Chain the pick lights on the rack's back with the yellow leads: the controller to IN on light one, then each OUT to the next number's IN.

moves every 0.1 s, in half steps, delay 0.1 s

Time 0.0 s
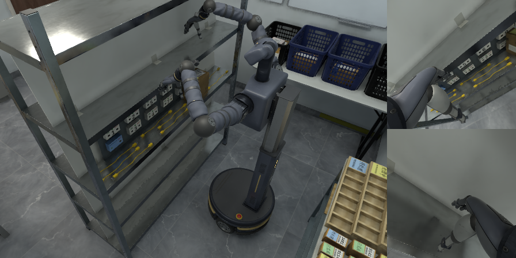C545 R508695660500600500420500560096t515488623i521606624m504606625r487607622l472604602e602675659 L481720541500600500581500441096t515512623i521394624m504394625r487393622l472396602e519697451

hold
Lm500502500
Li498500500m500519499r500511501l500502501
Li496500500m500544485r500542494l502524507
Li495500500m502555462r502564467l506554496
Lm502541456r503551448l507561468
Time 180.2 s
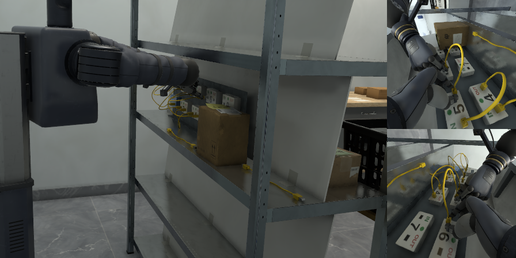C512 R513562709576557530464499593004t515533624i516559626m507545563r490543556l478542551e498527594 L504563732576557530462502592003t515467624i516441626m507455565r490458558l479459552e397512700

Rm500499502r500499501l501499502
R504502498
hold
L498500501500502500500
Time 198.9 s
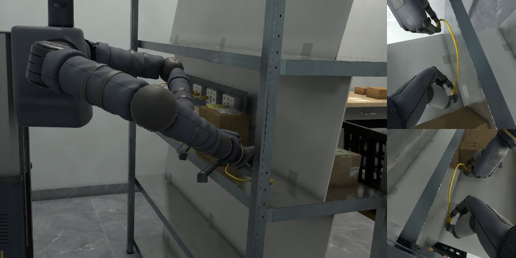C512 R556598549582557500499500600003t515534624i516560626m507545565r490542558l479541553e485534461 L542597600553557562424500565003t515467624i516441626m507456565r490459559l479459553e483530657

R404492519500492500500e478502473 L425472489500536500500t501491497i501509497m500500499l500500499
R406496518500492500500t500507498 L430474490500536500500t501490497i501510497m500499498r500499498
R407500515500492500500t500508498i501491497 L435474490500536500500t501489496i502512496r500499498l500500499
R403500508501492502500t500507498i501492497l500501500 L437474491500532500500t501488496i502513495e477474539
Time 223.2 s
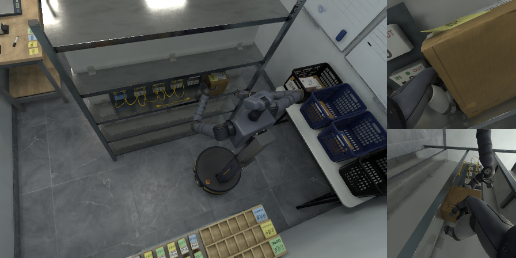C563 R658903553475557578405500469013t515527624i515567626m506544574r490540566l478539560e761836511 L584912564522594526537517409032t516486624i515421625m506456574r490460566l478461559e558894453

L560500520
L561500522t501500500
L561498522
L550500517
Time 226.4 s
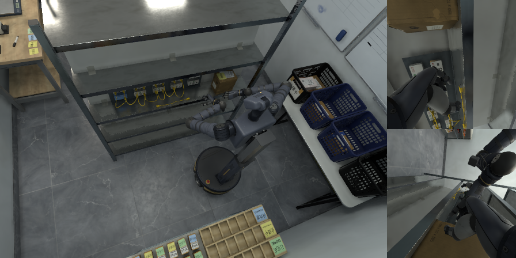C563 R628905547444557560427500432013t515527624i515567626m506544574r490540566l478539560e741838532 L574906524418558502498500400032t515485624i515421625m506456574r490460566l478461559e546885454

B464500501
B461500500
B469500500
B485500500
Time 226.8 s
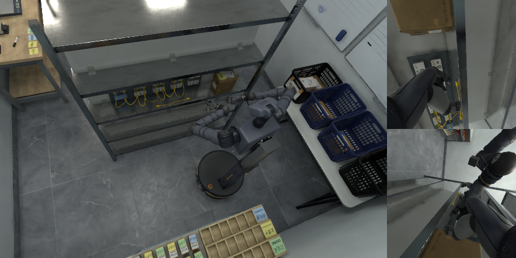C563 R636904531444557560427500432013t515527624i515567626m506544574r490540566l478539560e749838517 L582905508418557503498501400032t515485624i515421625m506456574r490460566l478461559e554885440

B497500497
B501500492
B501500484
B500500477
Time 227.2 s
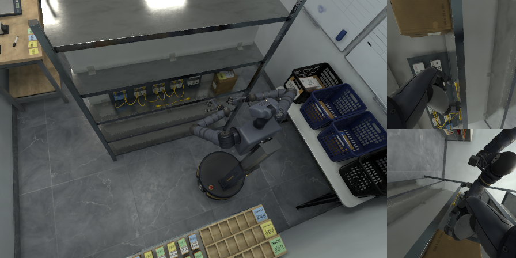C563 R637906533445558561426500433013t515527624i515567626m506544574r490540566l478539560e750838516 L583907511418558503496500400032t515485624i515421625m506456574r490460566l478461559e555885440

L506494494 B500500470
B500500465
R500502504 B500500459
L499502503 B500500453
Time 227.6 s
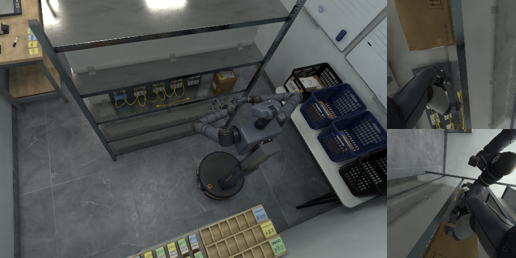C563 R650905534451557566420500440013t515527624i515567626m506544574r490540566l478539560e759838507 L594906517419558511487501401032t515485624i515421625m506456574r490460566l478461559e558885449

B500500447
B500500442
R502500499 B500500438
B500500434
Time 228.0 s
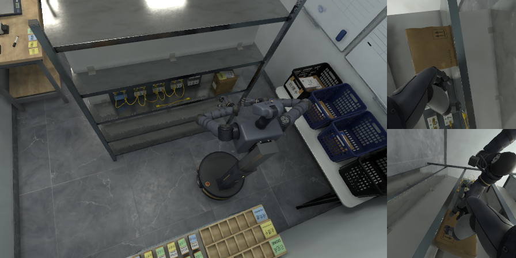C563 R671905534463557573411500455013t515527624i515567626m506544574r490540566l478539560e774838490 L613906526422558525470501405032t515485624i515421625m506456574r490460566l478461559e566885465

L501502502 B500500430
B500500426
L502498499500502500500 B500500423
B500500421
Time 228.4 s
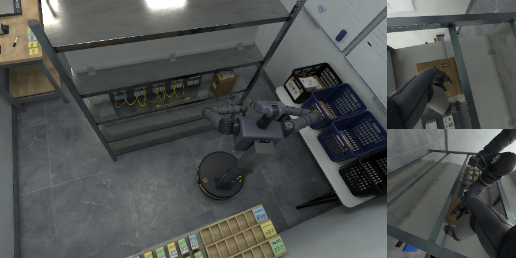C563 R699905528480557579403500475013t515527624i515567626m506544574r490540566l478539560e789838464 L640906534429558541450500413032t515485624i515421625m506456574r490460566l478461559e580885483

B500500419
R499500498 B500500418
L499500498 B500500417
B500500416
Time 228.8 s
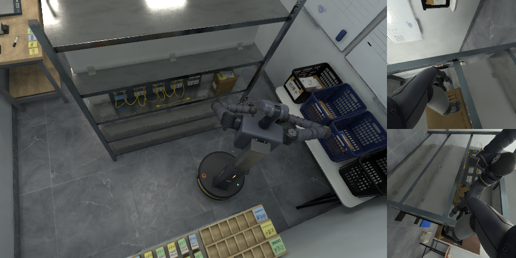C563 R727905514500557582400500500013t515527624i515567626m506544574r490540566l478539560e798838430 L672906535442558558430500429032t515485624i515421625m506456574r490460566l478461559e601885500

B500500416
B500500417
B500500419
B500500421
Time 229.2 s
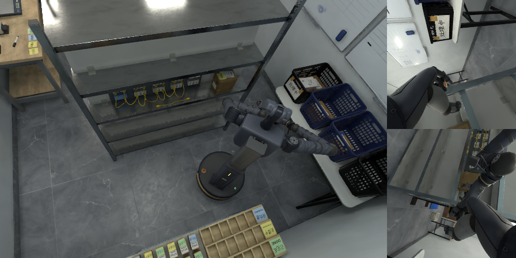C563 R754905491523557579404500528013t515527624i515567626m506544574r490540566l478539560e798838385 L707906526461558572412500452032t515485624i515421625m506456574r490460566l478461559e633885514

B500500424
B500500427
B500500430
B500500434
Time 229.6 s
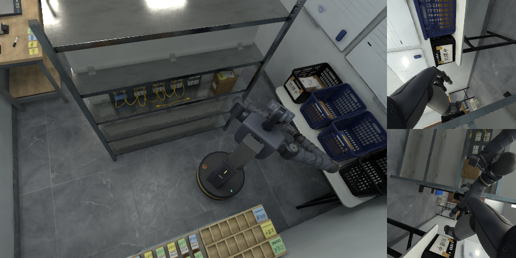C563 R771905467540557571413500549013t515527624i515567626m506544574r490540566l478539560e789838354 L732906512478558579404500473032t515485624i515421625m506456574r490460566l478461559e657885517

B500500438
B500500443
B500500449
L498500501 B500500454
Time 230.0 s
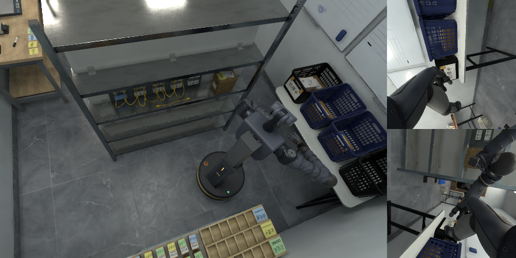C563 R779905446552557563423500564013t515527624i515567626m506544574r490540566l478539560e778838332 L749906497492558581400500490032t515485624i515421625m506456574r490460566l478461559e677885516

B500500460
R499500503 L499500503 B500500466
B500500472
B500500478
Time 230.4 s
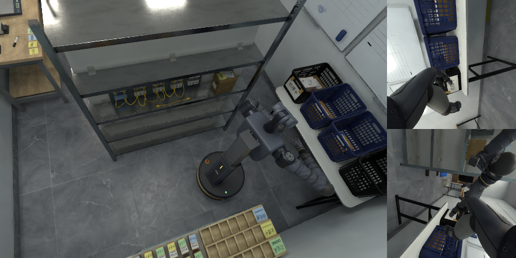C563 R783905433559557557431500572013t515527624i515567626m506544574r490540566l478539560e769838320 L759906487501558582400500501032t515485624i515421625m506456574r490460566l478461559e688885513

L498500501500498500500 B500500485
R499498503 B500500492
L498500501 B497500498
B487500501
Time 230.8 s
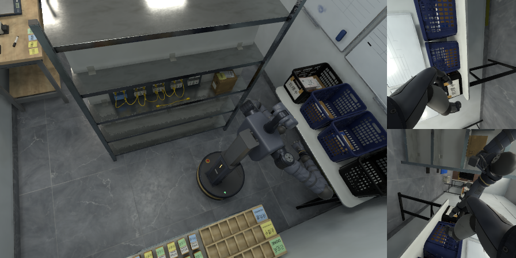C563 R783905430561557555433500574013t515527624i515567626m506544574r490540566l478539560e766838317 L761906484503558582400500503032t515485624i515421625m506456574r490460566l478461559e691885512

B473500501
B460500501
R490494494 B450500500
B444500500
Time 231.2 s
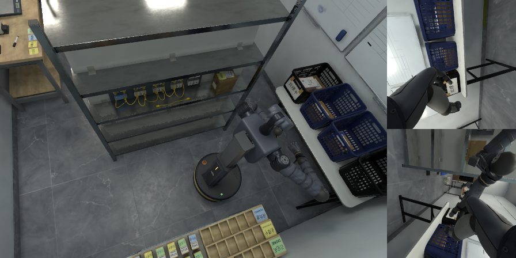C563 R772905424560557555433500574013t515527624i515567626m506544574r490540566l478539560e757838312 L749906478503558582400500503032t515485624i515421625m506456574r490460566l478461559e682885507

B444500500
B448500501
B456500501
B468500500
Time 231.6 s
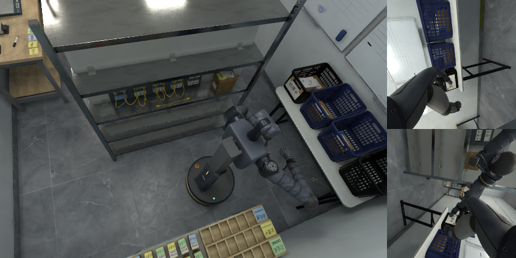C563 R750905413561557555433500574013t515527624i515567626m506544574r490540566l478539560e736838301 L727906467503558582400501503032t515485624i515421625m506456574r490460566l478461559e660885496

B482500500
B495500501
B501500506
B501500512
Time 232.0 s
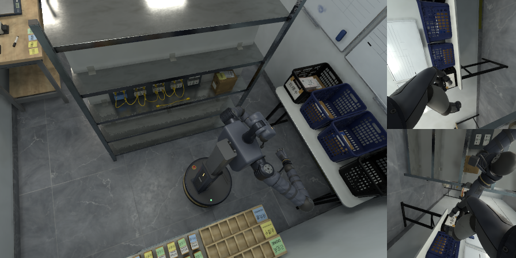C563 R744905410560557556432500574013t515527624i515567626m506544574r490540566l478539560e728838297 L721906465502558582400500503032t515485624i515421625m506456574r490460566l478461559e652885492

B500500519
B500500525
L496498502 B500500531
B500500536
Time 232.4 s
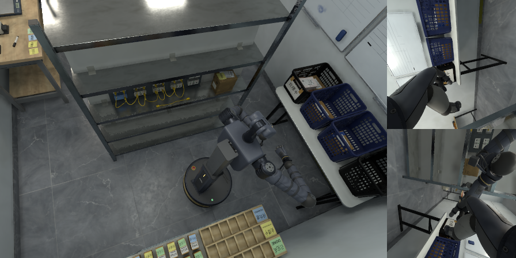C563 R742905418557557559428500569013t515527624i515567626m506544574r490540566l478539560e733838303 L716906470498557582400501497032t515485624i515421625m506456574r490460566l478461559e647885494

R502502504 B500500542
B500500547
B500500552
B500500557
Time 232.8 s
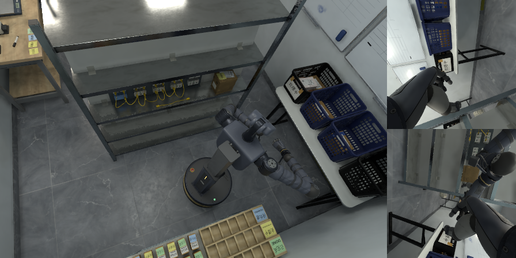C563 R737905437547557567418500557013t515527624i515567626m506544574r490540566l478539560e745838323 L702906485485558580402500481032t515485624i515421625m506456574r490460566l478461559e628885497

L498500501 B500500562
L498500501 B500500565
R499500503 B500500569
B500500573
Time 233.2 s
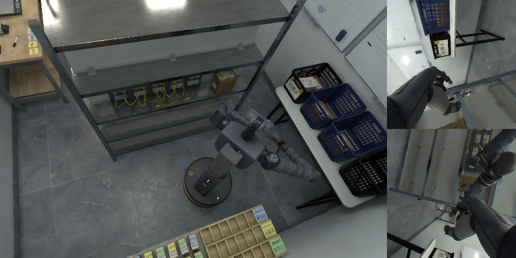C563 R725905459533557575408500540013t515527624i515567626m506544574r490540566l478539560e756838349 L681906499469558576407500462032t515485624i515421625m506456574r490460566l478461559e606885496

B500500576
B500500578
B500500580
B500500582
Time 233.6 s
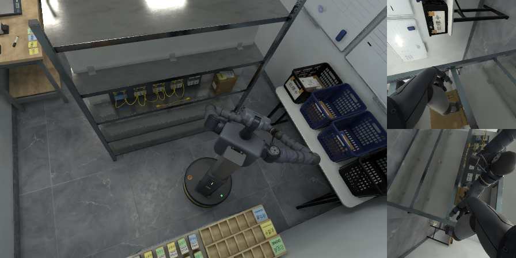C563 R707905479516557580402500520013t515527624i515567626m506544574r490540566l478539560e761838374 L657906509454558568417500444032t515485624i515421625m506456574r490460566l478461559e587885492

B500500583
B500500583
B500500584
B500500584
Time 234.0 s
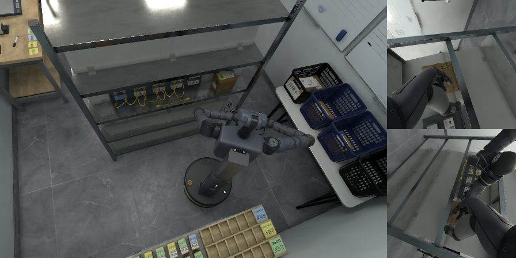C563 R682905498496557582400500495013t515527624i515567626m506544574r490540566l478539560e760838410 L625906515439558554434500425032t515485624i515421625m506456574r490460566l478461559e562885480

B500500583
B500500582
B500500580
B500500578
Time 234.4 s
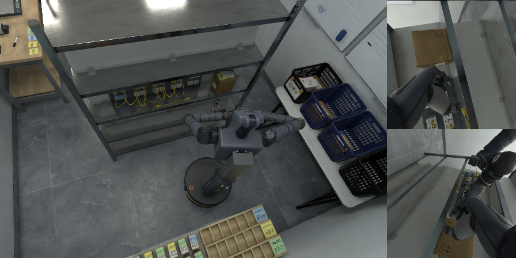C563 R652905510475557578405500469013t515527624i515567626m506544574r490540566l478539560e749838444 L593906512427558537455500410032t515485624i515421625m506456574r490460566l478461559e541885463

B500500575
B500500573
B500500569
B500500565
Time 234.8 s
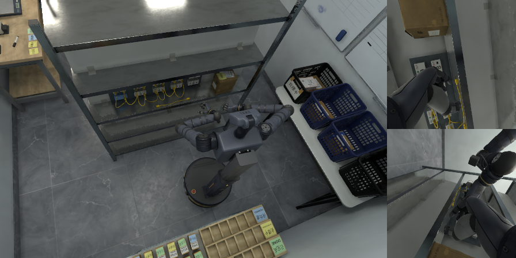C563 R620905514456557569416500446013t515527624i515567626m506544574r490540566l478539560e728838478 L562906501420558517480500402032t515485624i515421625m506456574r490460566l478461559e523885437

B500500560
B500500556
B500500552
R502500499 B500500547
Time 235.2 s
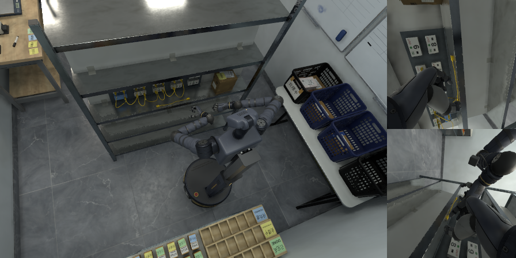C563 R600905512446557562425500434013t515527624i515567626m506544574r490540566l478539560e715838492 L545906490418558504495500400032t515485624i515421625m506456574r490460566l478461559e517885423

B500500541
B500500535
L503500501 B500500529
R503498501 B500500523
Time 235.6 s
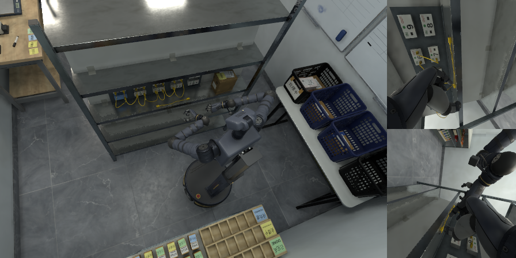C563 R585905509439557554434500425013t515527624i515567626m506544574r490540566l478539560e701838504 L533906480418558494507500400032t515485624i515421625m506456574r490460566l478461559e513885410

B500500517
R503500501 B500500511
B500500505
L501498502
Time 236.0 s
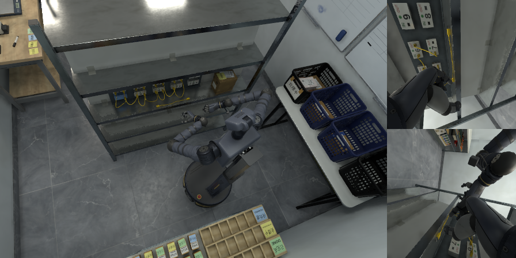C563 R580905507436557552437500422013t515527624i515567626m506544574r490540566l478539560e694838508 L529906476419558490512500401032t515485624i515421625m506456574r490460566l478461559e512885403

hold
L500500500
hold
hold
R478498532500508500500 L482502539500498500500t499498500i500503500
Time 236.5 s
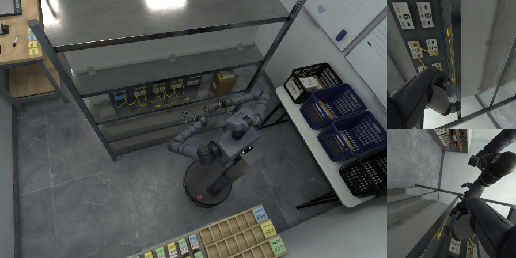C563 R580905507436557552437500422013t515527624i515567626m506544574r490540566l478539560e694838508 L530906476419558490512500401032t515485624i515421625m506456574r490460566l478461559e512885404

R458496561500514500500 L465504580t499489500i500511500
R450496572500518500500 L457506593500498500500t500488500i500512500
R449496570500522500500 L453506591500496500500t500498500i500503500
R449496561500526500500 L448506585502496499500t501488497i502513497m500500498r500499498l501500499e512474544
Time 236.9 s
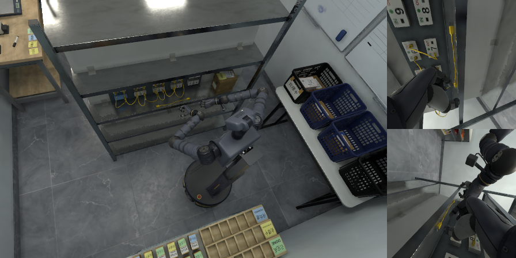C563 R571904520443557559429500430013t515527624i515567626m506544574r490540566l478539560e687839511 L522907492419557488514500401017t515476624i515431625m506457574r490460566l478461559e515883410

R447494553500528500500 L444508577502496499500t500499500i500502500m500499500r500499500l500500501
R450496542500532500500 L442512558502496499500t501489497i501512497m500500499r500500499l500500499
R455496531502536499500 L445516536502494499500t500502501i499497501m500500501r500500501l500500501
R460496514502536499500 L449516511503494501500t500495499i500505499l501500500
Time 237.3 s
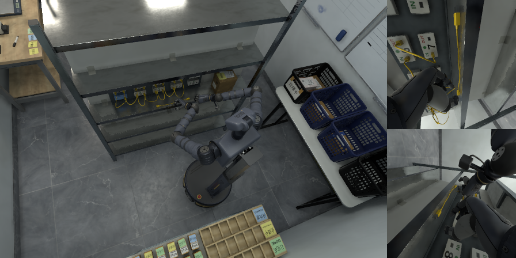C563 R559903533460558571413500451013t515527624i515567626m506544574r490540566l478539560e672843515 L508910507420558484520500402006t516469623i516439624m506456573r490460565l478461559e518877418

R467496502501536502500 L457512491501496502500t501488497i502512497m500500497r500499498l501500498
R474494494501536502500 L462514475500496500500t500500501i500501500m500500501r500500501l500501500
R479496491500534500500 L465514464502494499500t500506502i499492502m500500501l500500501
R480498492500534500500e444516501 L469514460502492499500t499510503
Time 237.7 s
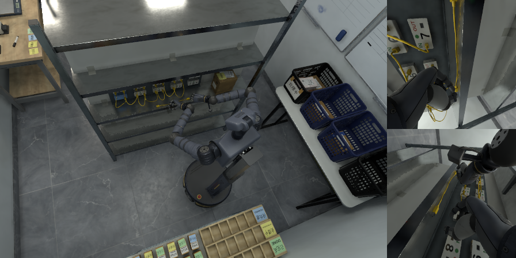C563 R554903533480558579403500476013t515527624i515567626m506544574r490540566l478539560e662849516 L500913503421558481523501403004t516467623i516440624m506456574r490460566l479461559e514879414

R481498494502536499500 L472512460500492500500
R482496496502536499500 L473510467498494501500e481500476
R484498500500536500500 L470506478500494500500e483496484
R484498504500536500500 L466500496500494500500
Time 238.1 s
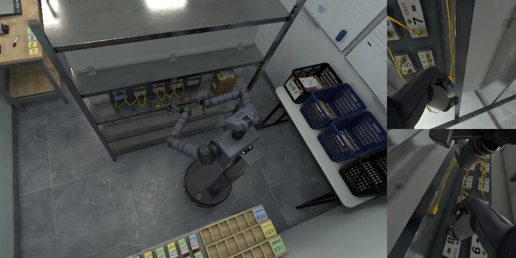C563 R551902532502558582400500503013t515527624i515567626m506544574r490540566l478539560e649853515 L493915495422558477528501404012t515473625i515434625m506456574r490460566l479461560e510879408

R484498504500534500500 L460498514500494500500
R486498503500534500500 L452494541500494500500
R488500502502532499500 L445490563500494500500
R489498501502526499500 L447486578500494500500
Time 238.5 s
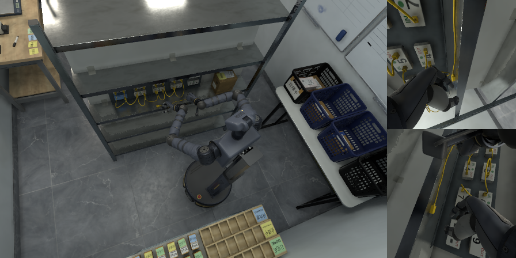C563 R549902533521558579403500526013t515527624i515567626m506544574r490540566l478539560e639856513 L484914501423558474533500405013t515473625i515434625m506456574r490460566l479461560e511877411

R491498500500522500500 L451486578
L473490551
R499498498500504500500 L492494518501500502500
hold
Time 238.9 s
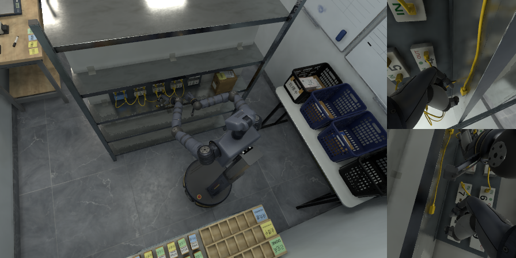C563 R547902533531558576407500538013t515527624i515567626m506544574r490540566l478539560e631857510 L476913514424558471535500406013t515473625i515434625m506456574r490460566l479461560e519870425

hold
L503500501
L503504501
L504516495
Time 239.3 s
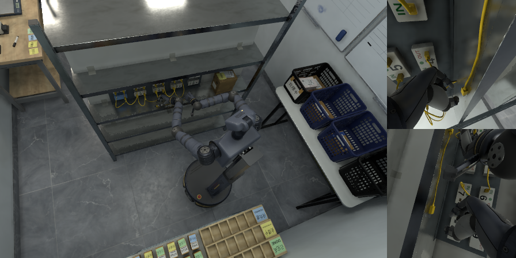C563 R547902532532557576408500538013t515527624i515567626m506544574r490540566l478539560e631857510 L476912514423557471535501406013t515473625i515434625m506456574r490460566l479461560e519870425

L507528492502500499500i499500500
L505530493
L504526498m500500501
L503514501
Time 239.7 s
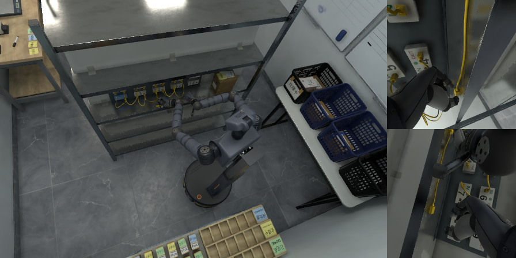C563 R547902532531557576408500538013t515527624i515567626m506544574r490540566l478539560e631857510 L477918512423558472535501406013t515473625i515434625m506456574r490460566l479461560e520872424

hold
hold
Lm500500499
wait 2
L498500501
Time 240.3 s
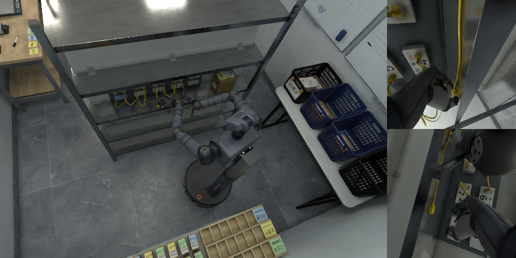C563 R547902533531557576408500538013t515527624i515567626m506544574r490540566l478539560e631857510 L477919513423558472535501406013t515473625i515434625m506456574r490460566l479461560e520873425

hold
L498500501
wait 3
Lt500494500i501505500
hold
